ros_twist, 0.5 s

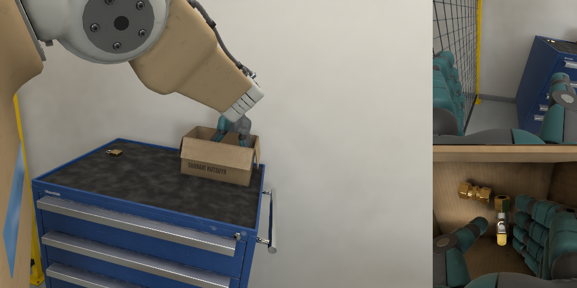R 454 -743 1021, 0 2 -100, -71 -70 -2, 45, tips 0 -43 181, 43 27 183, 14 27 183, -14 27 183, -43 27 183. L 563 334 995, 70 -71 -7, -69 -70 18, 156, tips 0 97 180, 43 -93 183, 14 -93 183, -14 -93 183, -43 -93 183. Camera -247 -195 1381, 78 -54 -32, -53 -84 11

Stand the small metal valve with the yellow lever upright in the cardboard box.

right_twist: {linear: {x: 0.006, y: 0.004, z: 0.179}, angular: {x: -0.02, y: -0.01, z: 0.00}}
right_gripper: {position: 0.045}
right_thumb: {thumb_x: 0.000, thumb_y: 0.000, thumb_z: 0.000}
right_index: {index_x: 0.000, index_y: 0.000, index_z: 0.000}
right_middle: {middle_x: 0.000, middle_y: 0.000, middle_z: 0.000}
right_ring: {ring_x: 0.000, ring_y: 0.000, ring_z: 0.000}
right_little: {little_x: 0.000, little_y: 0.000, little_z: 0.000}
left_twist: {linear: {x: 0.000, y: 0.000, z: 0.000}, angular: {x: 0.00, y: 0.00, z: 0.00}}
left_gripper: {position: 0.156}
left_thumb: {thumb_x: 0.000, thumb_y: 0.000, thumb_z: 0.000}
left_index: {index_x: 0.000, index_y: 0.000, index_z: 0.000}
left_middle: {middle_x: 0.000, middle_y: 0.000, middle_z: 0.000}
left_ring: {ring_x: 0.000, ring_y: 0.000, ring_z: 0.000}
left_little: {little_x: 0.000, little_y: 0.000, little_z: 0.000}
